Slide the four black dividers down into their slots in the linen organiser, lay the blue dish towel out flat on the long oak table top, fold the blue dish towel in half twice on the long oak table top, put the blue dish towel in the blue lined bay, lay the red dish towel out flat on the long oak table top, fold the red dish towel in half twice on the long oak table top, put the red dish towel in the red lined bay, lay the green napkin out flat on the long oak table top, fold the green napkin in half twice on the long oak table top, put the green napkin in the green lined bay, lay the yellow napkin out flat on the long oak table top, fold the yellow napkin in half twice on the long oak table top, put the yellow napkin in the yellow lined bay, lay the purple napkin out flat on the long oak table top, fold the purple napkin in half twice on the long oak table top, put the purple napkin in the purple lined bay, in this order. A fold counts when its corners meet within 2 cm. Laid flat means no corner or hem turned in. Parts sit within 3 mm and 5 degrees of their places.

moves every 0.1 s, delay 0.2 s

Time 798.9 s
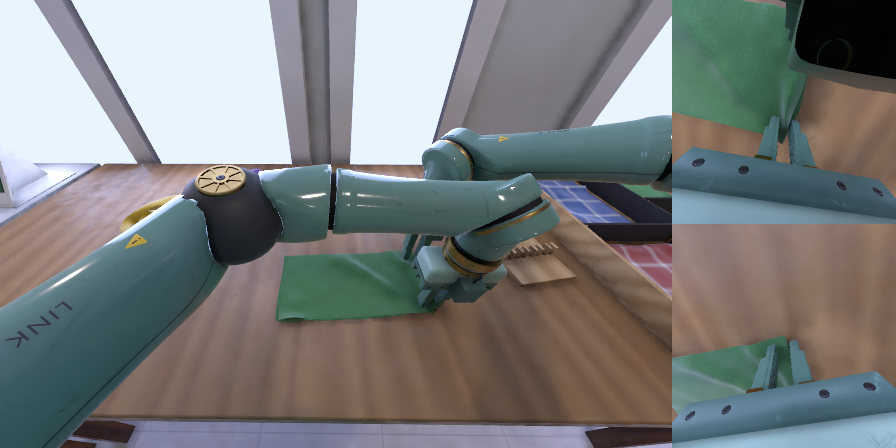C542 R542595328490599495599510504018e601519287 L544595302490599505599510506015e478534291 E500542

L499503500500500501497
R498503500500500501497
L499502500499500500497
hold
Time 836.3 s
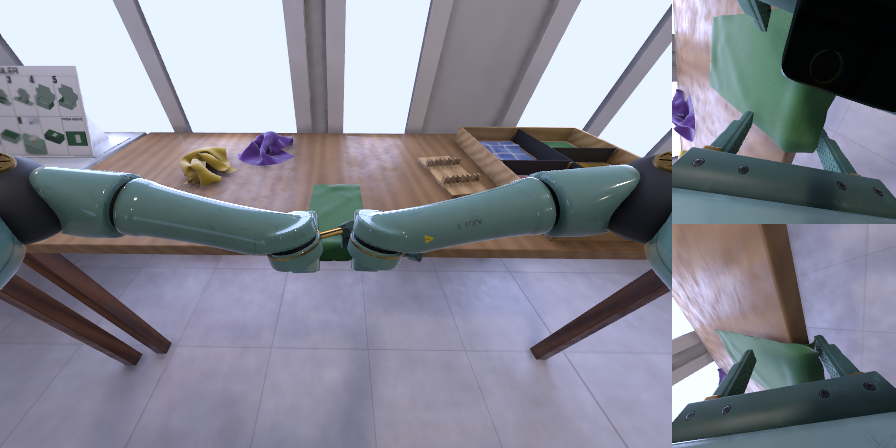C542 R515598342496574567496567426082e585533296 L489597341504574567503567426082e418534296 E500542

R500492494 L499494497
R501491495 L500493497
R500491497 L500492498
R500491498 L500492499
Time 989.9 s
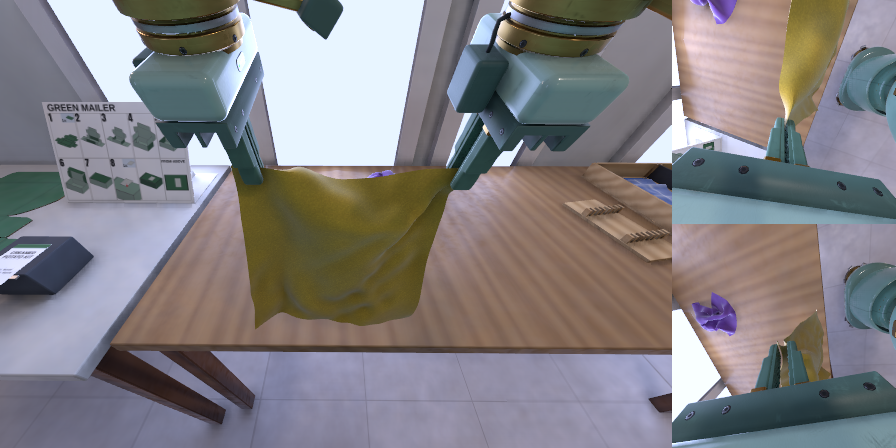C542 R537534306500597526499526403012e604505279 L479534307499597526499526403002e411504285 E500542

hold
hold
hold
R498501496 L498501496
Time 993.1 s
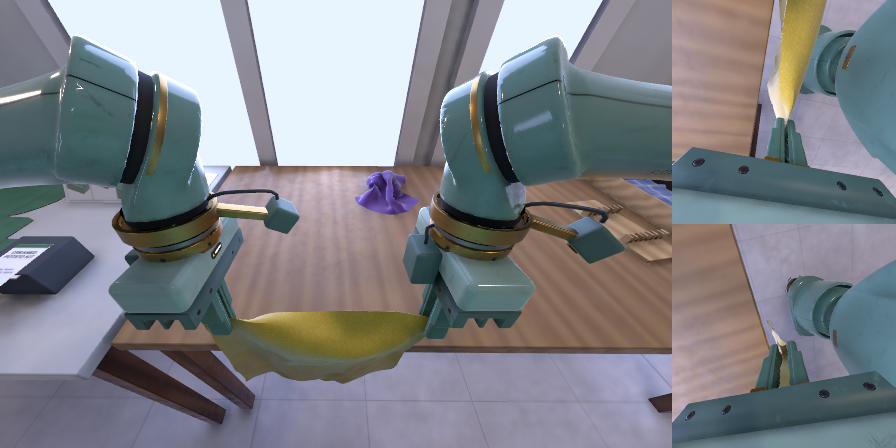C542 R530567279499599486500486401012e602521288 L469567279500599487500487401002e398524287 E500542

hold
hold
hold
hold
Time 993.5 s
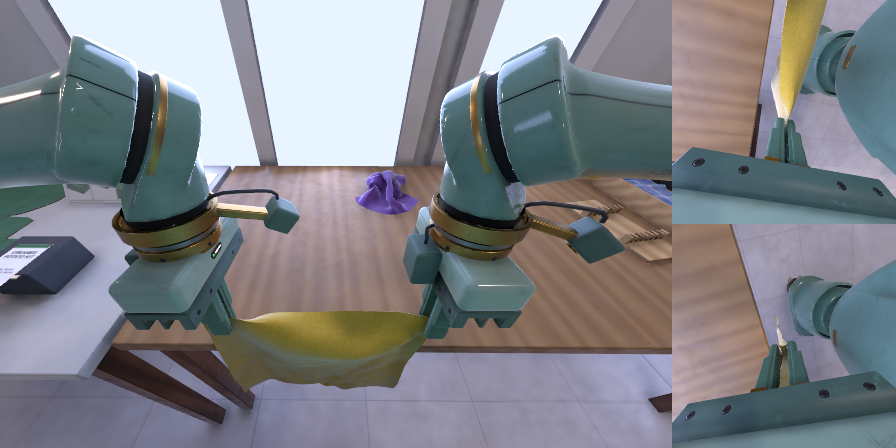C542 R530567279499599486500486401012e602521288 L469567279500599487500487401002e398524287 E500542

hold
hold
hold
hold
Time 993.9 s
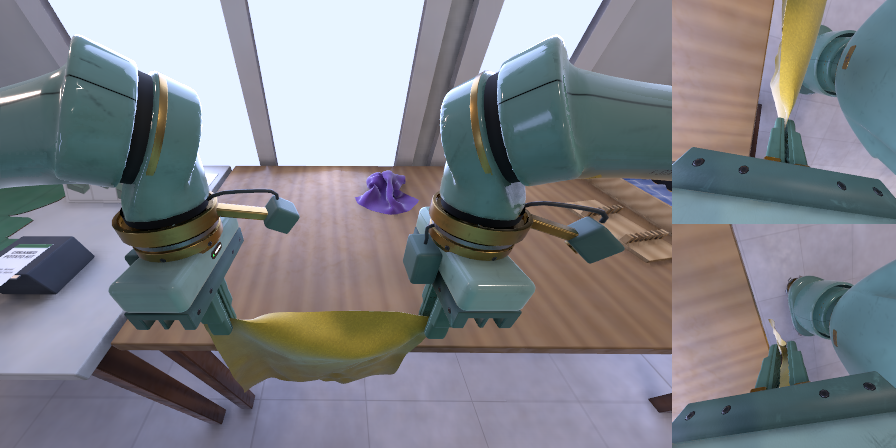C542 R530567279499599486500486401012e602521288 L469567279500599487500487401002e398524287 E500542

hold
hold
hold
hold
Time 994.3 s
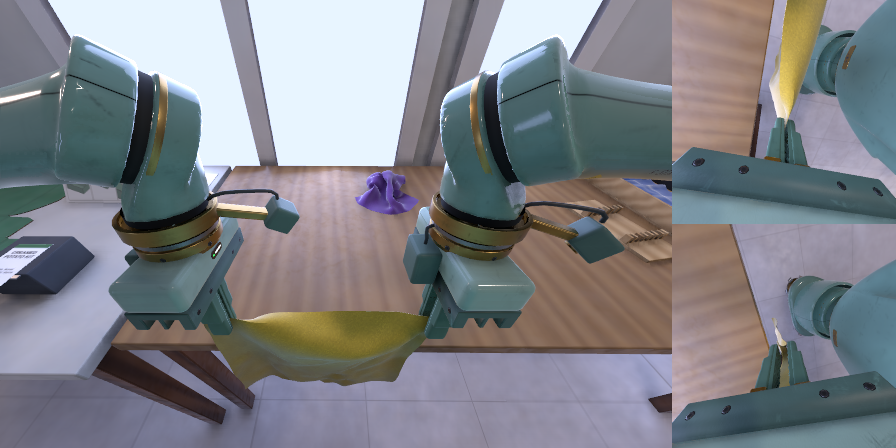C542 R530567279499599486500486401012e602521288 L469567279500599487500487401002e398524287 E500542

hold
hold
hold
hold
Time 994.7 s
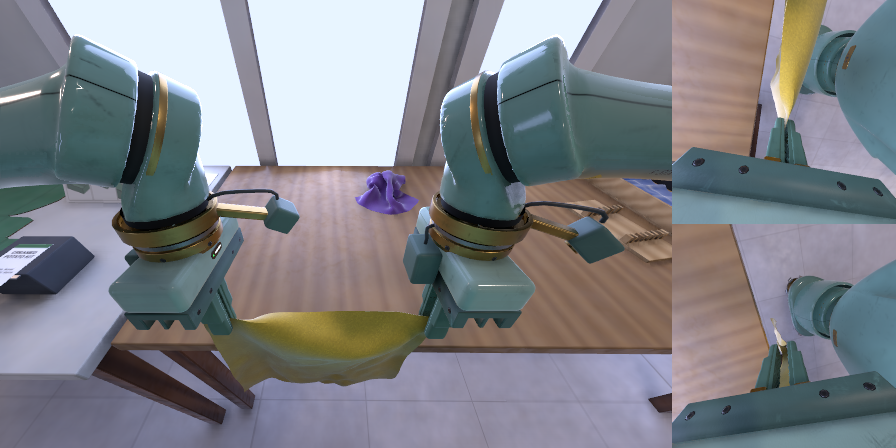C542 R530567279499599486500486401012e602521288 L469567279500599487500487401002e398524287 E500542

hold
R500502503 L500502503499500500500
R500504508499500500500 L500505509
R500508516498500500500 L500508516498500500500
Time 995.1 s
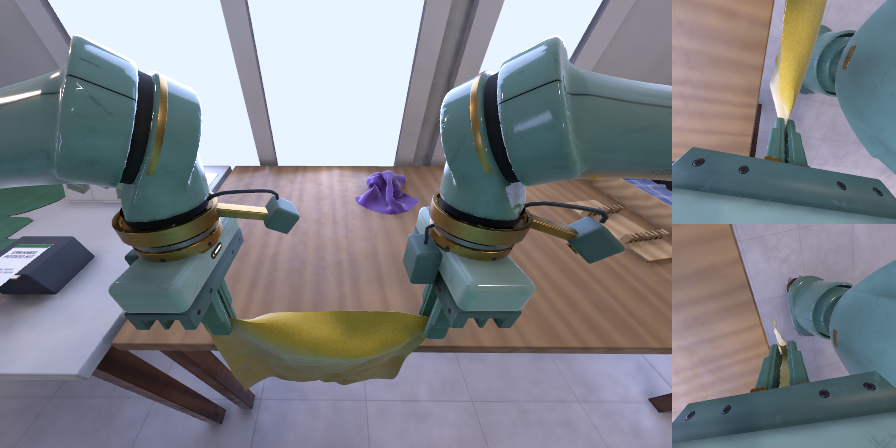C542 R530567279499599486500486401012e602521288 L469567279500599487500487401002e398524287 E500542

R499511522498500500500 L500511522498500500500
R499513526498499500500 L500513526498500500500
R500513527498500500500 L500514527498500500500
R501514527498500500500 L499514527498500500500e504518505
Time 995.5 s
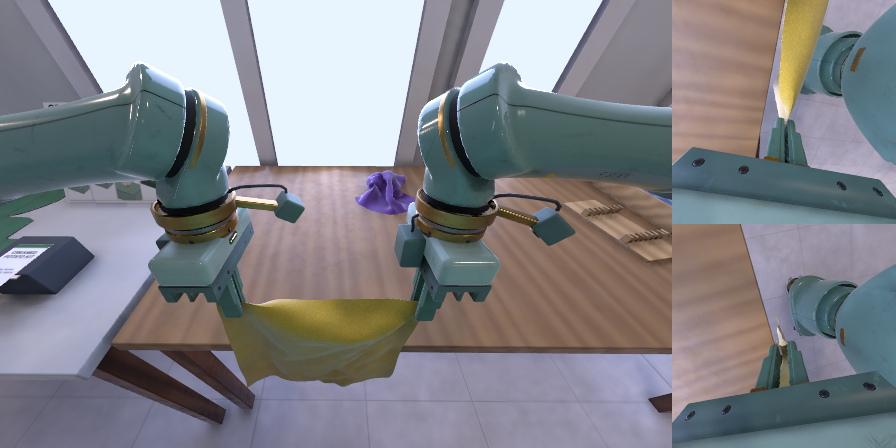C542 R530572287499599483501483401012e602525289 L469571287500599483500483401002e398528288 E500542

R501514527498500500500 L499513527498500500500
R500514527498500500500 L500513528497500500500
R500514526498500500500e492516506 L501513527498500500500
R500515526498500500500 L501514526498500500500
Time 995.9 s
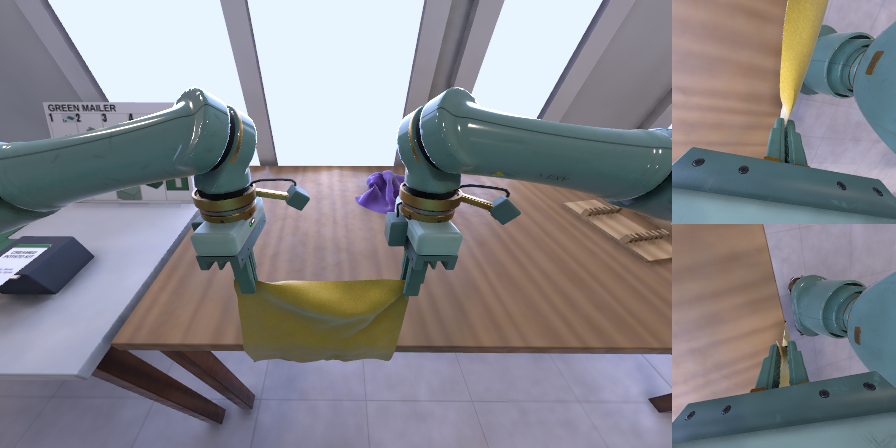C542 R530578299500598479500479402012e600531291 L469577299500598479500479402002e400535290 E500542

R499514525498500500500 L500514526498500500500
R499513525498500500500 L499515527498500500500
R499513525498500500500 L500514526498499500500
R500513525 L501513523
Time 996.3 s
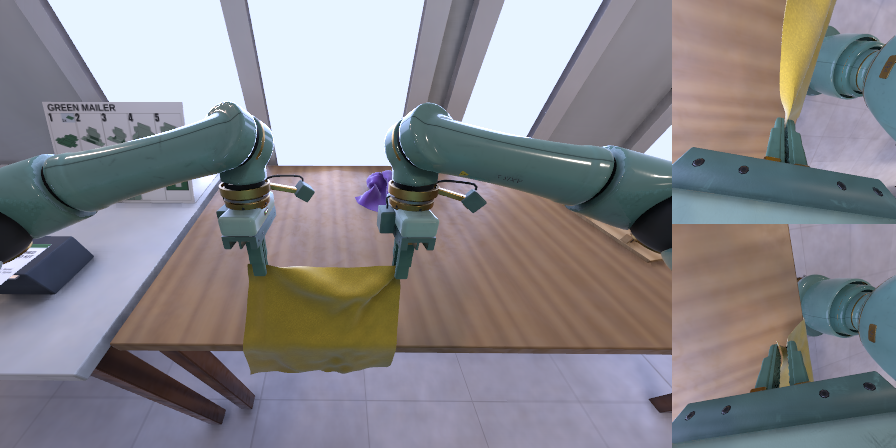C542 R530584310500597474500474403012e596537294 L469583311499597474500474403002e405540292 E500542

R501512524501499500500 L501512521501499500500
R500511523503498500500 L500511520503499500500
R499510522 L500511520
R499510522503499500500 L500511519502499499500
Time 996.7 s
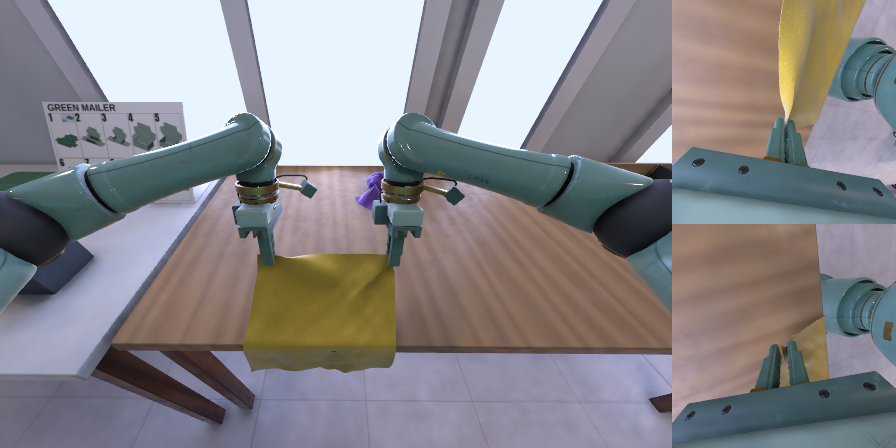C542 R530590321500596473501473404012e591541296 L469589321500596473501473404002e410544295 E500542

R500511522 L500510519502498500500e509512502
R500511522502499500500 L500510519503498500500
R500511523503498500500 L500511519
R500512522 L500511519502499500500
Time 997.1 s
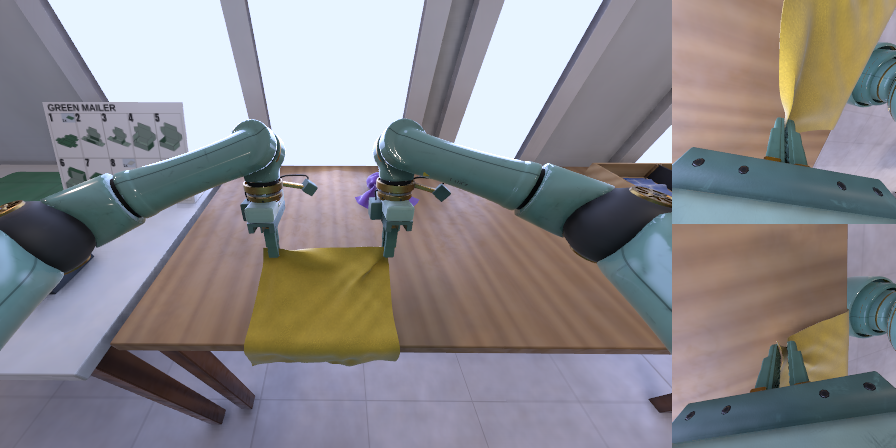C542 R530595331501597475503475403012e585545298 L469594330500597476503476403002e414548296 E500542

R500511522503499501500 L501510519502499500500
R500510522503499501500 L501509518503499500500
R500509521503499500500 L500509518503499500500
R499507518503499500500 L500508516503499500500
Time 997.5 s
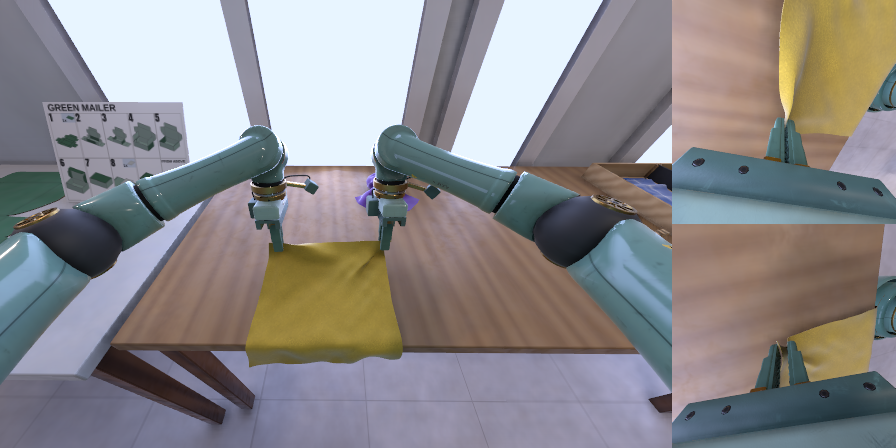C542 R530600341501598478505478403012e579549299 L469600339501597478505478403002e419552297 E500542

R499506516504500500500 L500507515503500500500
R499505515504500500500 L500506515503500500500
R498505514503500500500 L501505515504500500500
R499505514503500500500 L500506515
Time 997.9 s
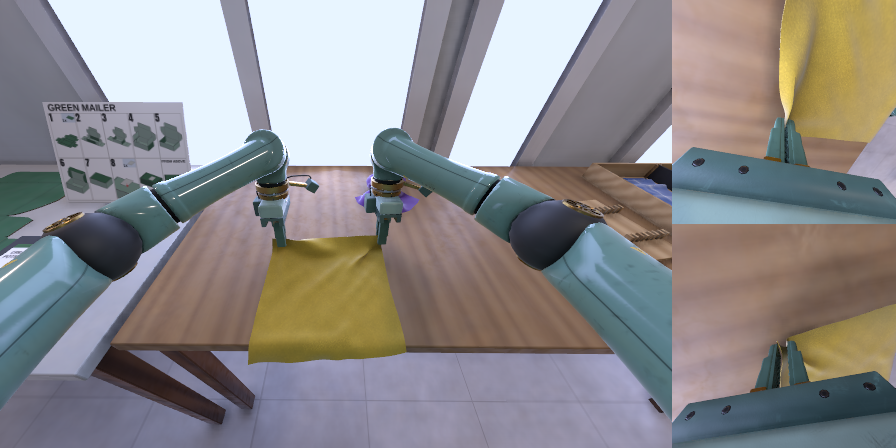C542 R530604349501598482505482402012e572551300 L469603346501598481505481402002e424554298 E500542

R499504514503500500500 L500506513503500500500
R499503511503500501500 L501504509
R499502506 L501502506502500501500
R500500502
